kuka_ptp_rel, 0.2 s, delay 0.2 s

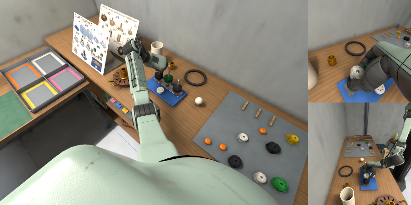R joints -54 46 64 -44 -99 109, 624 489 140, 36 23 -91, 54 -84 0, 22, tips 20 27 149, 20 83 150, 8 53 77, -13 52 68. Torso joints 658. Base. Camera 83 48 767, 42 38 -82, 67 -74 0

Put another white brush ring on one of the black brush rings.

PTP_REL {A1 0.03, A2 -0.18, A3 -1.16, A4 0.01, A5 0.83, A6 0.84}
GRIP(19.4)
SET_thumb({thumb_x -0.3, thumb_y -6.9, thumb_z 1.1})
SET_index({index_x -0.9, index_y 6.1, index_z 1.2})
